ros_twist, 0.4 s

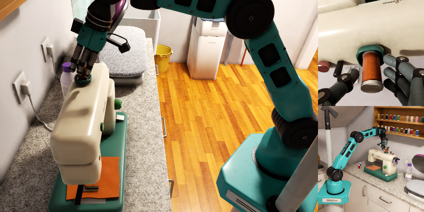R 513 386 326, 29 23 -93, -62 78 0, 32, tips 0 -24 122, 19 23 123, 0 24 123, -19 23 123. Camera -11 715 660, 49 -63 -61, -75 -66 7

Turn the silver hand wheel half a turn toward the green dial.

twist: {linear: {x: -0.003, y: -0.002, z: 0.012}, angular: {x: 0.00, y: 0.00, z: 0.00}}
gripper: {position: 0.038}
thumb: {thumb_x: 0.000, thumb_y: 0.000, thumb_z: 0.000}
index: {index_x: 0.000, index_y: 0.000, index_z: 0.000}
middle: {middle_x: 0.000, middle_y: 0.000, middle_z: 0.000}
ring: {ring_x: 0.000, ring_y: 0.000, ring_z: 0.000}
